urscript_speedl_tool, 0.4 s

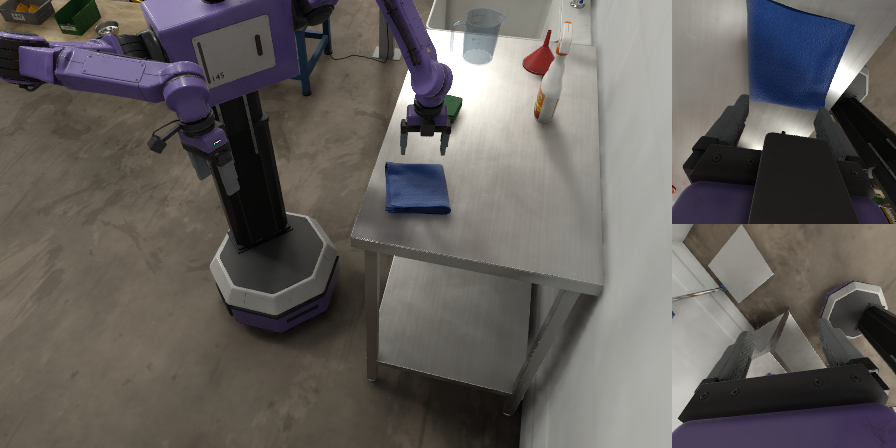R -287 769 773, 8 98 -15, -75 16 64, 86. L 172 930 1018, -2 100 0, -100 -2 5, 90. Camera 1951, -4 77 64, 100 5 0

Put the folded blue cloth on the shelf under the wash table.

speedl(in_tool([0.000, 0.000, 0.000, 0.00, 0.00, 0.00]), a=5) # right
rq_move(23) # right
speedl(in_tool([-0.003, -0.010, -0.002, 0.01, 0.00, 0.00]), a=5) # left
rq_move(12) # left
